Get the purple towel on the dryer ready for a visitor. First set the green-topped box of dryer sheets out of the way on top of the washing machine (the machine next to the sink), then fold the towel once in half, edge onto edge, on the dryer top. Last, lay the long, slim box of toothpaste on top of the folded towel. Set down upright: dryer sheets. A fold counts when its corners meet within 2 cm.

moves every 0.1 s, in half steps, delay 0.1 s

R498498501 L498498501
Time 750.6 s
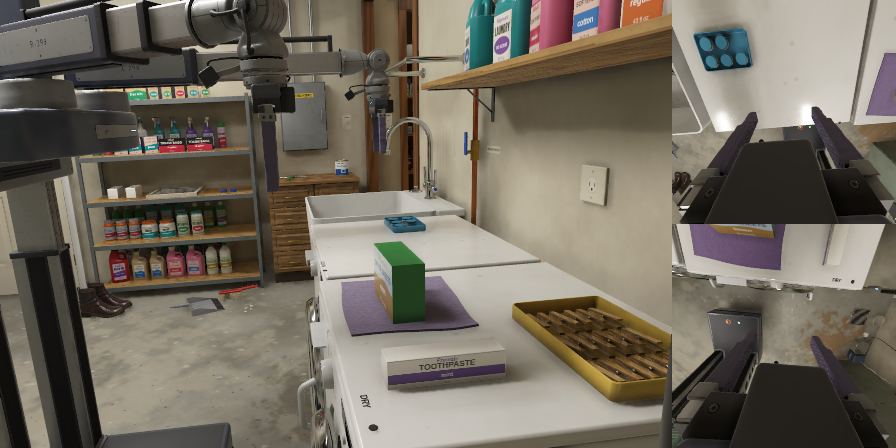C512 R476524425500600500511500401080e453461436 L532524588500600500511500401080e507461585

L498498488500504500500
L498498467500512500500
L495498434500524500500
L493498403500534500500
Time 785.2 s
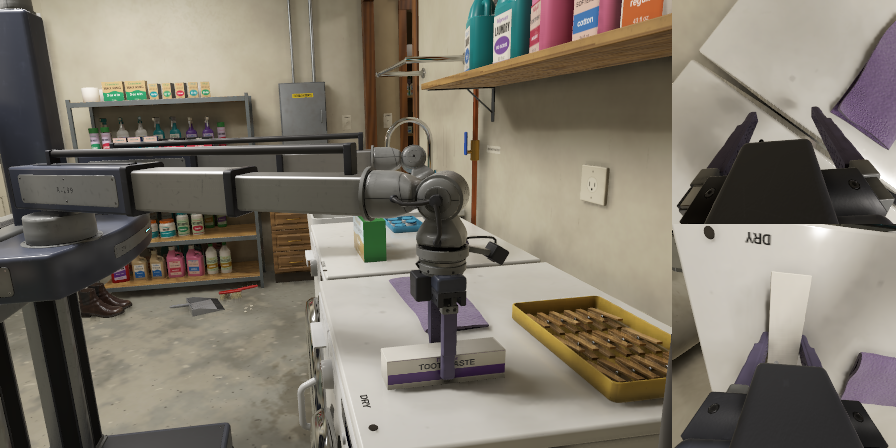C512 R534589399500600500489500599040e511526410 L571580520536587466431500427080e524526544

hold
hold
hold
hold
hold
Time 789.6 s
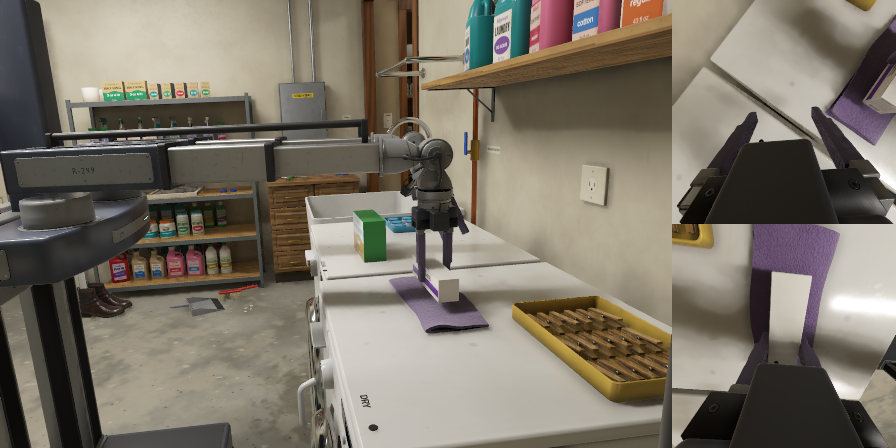C512 R547583469500600500401500489039e521520471 L571575520536587466431500427080e524520544

R498524501e501528502 L498524501e500528500
hold
hold
hold
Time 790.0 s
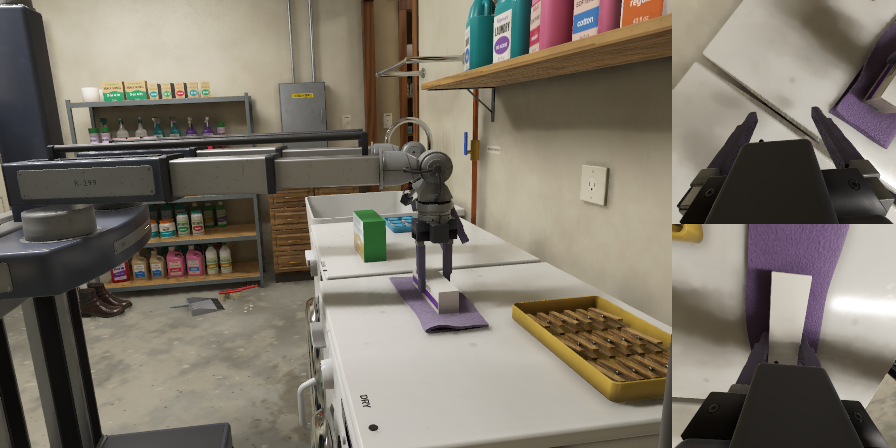C512 R547586469500600500401500489039e521523471 L571578520536587466431500427080e524523544

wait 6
R498498501500500500540
R498498501500500500540
R498498501500500500540
R500498500500500500540
R498496501500500500533
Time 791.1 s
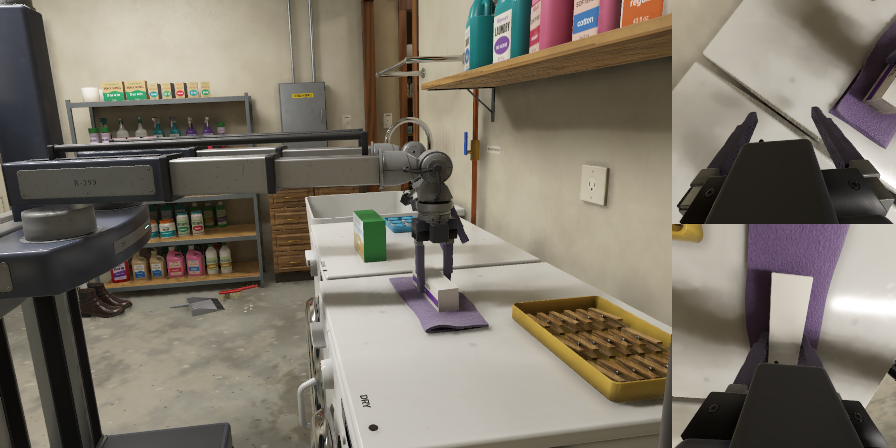C512 R547586469500600500401500489051e521523471 L571578520536587466431500427080e524523544

R498496501
hold
hold
hold
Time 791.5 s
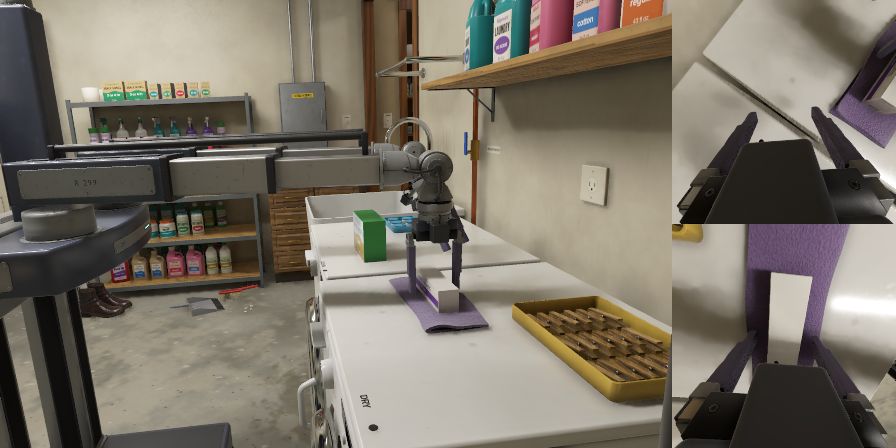C512 R547586469500600500401500489080e521523471 L571578520536587466431500427080e524523544

hold
R498494501 L498494501
R498484501e500486500 L498484501e500486500
R498468501e500472500 L498468501e500472500
R498452501e500458500 L497450499e498458501
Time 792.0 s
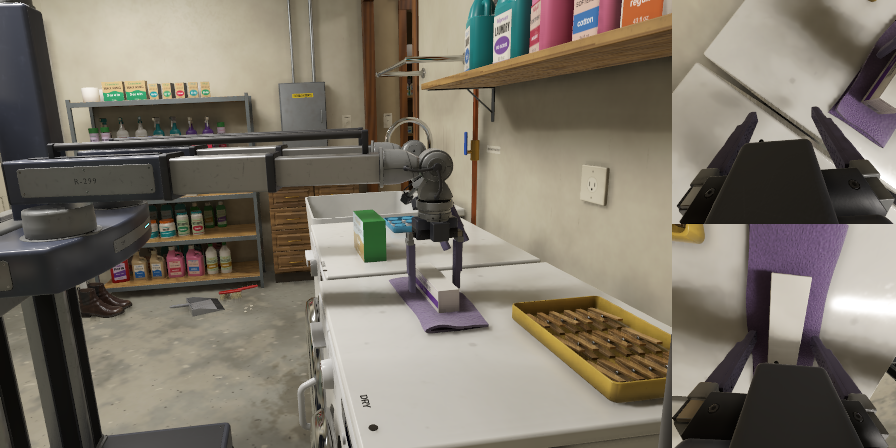C512 R547584469500600500401500489080e521521471 L571576520536587466431500427080e524521544

R498438501e500452500 L497438499e495452504
R498432501e500450500 L498432501e492450507
R498432501e500450500 L497434503e496450506
R498434501e500450500 L497438503e497450503
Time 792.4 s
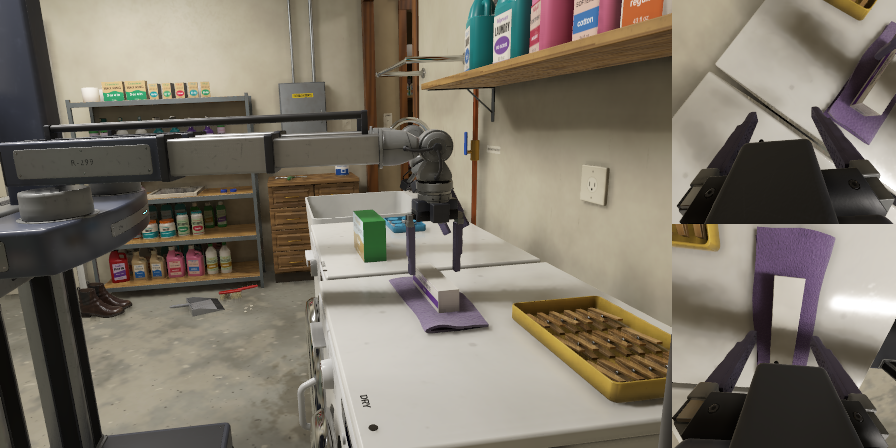C512 R547574469500600500401500489080e522511471 L571565520537586465431500427080e523511545

R498432501e500450500 L498438501e498450501
R498434501e500450500 L498440501e500450500
R498436501e500450500 L498440501e500450500
R498442501e500450500 L498446501e503450497
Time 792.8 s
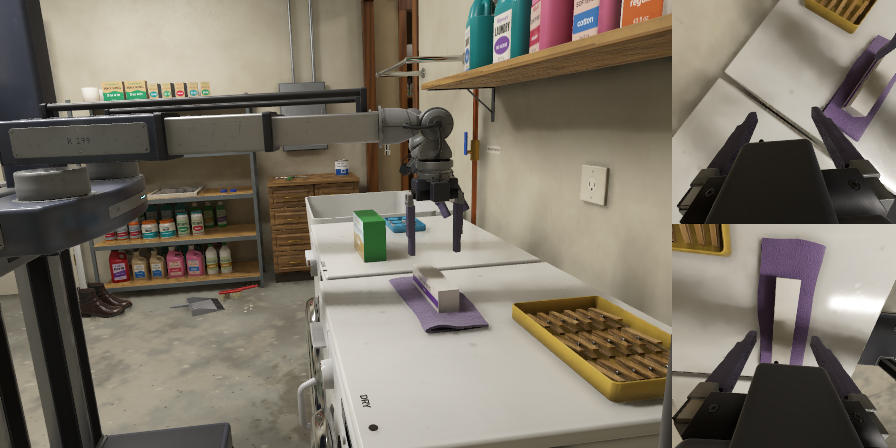C512 R547564469500600500401500489080e522501471 L571555520537586465431500427080e523501545

R498456501e500458500 L498460501e507458496
R498474501 L497478499e505478496
R498492501
hold
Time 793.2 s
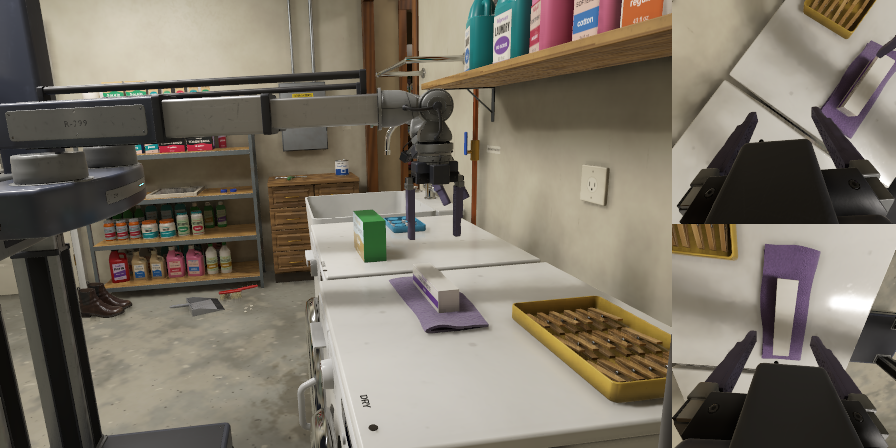C512 R547559469500600500401500489080e522496471 L571551520536587467431500427080e524496544

hold
hold
hold
hold
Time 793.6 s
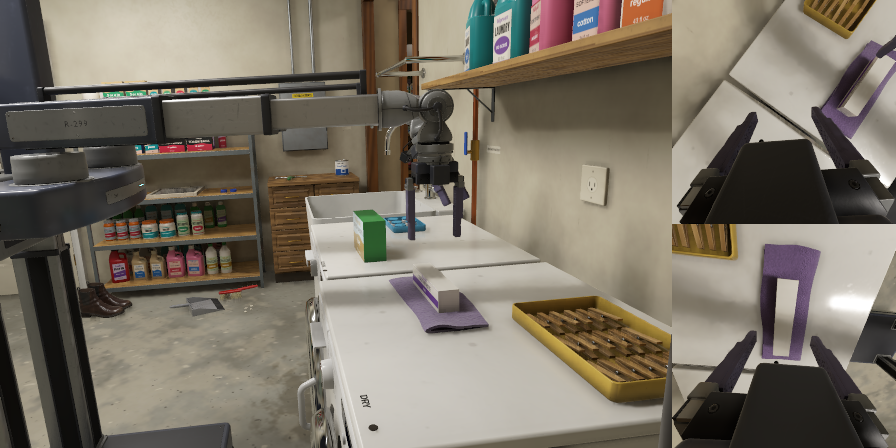C512 R547559469500600500401500489080e522496471 L571551520536587467432500427080e524496544

hold
hold
hold
hold
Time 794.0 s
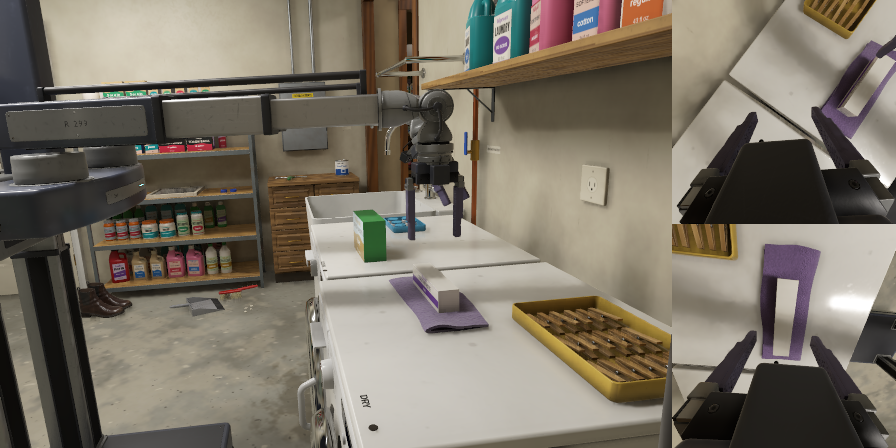C512 R547559469500600500401500489080e522496471 L571551520536587466431500427080e524496544

done
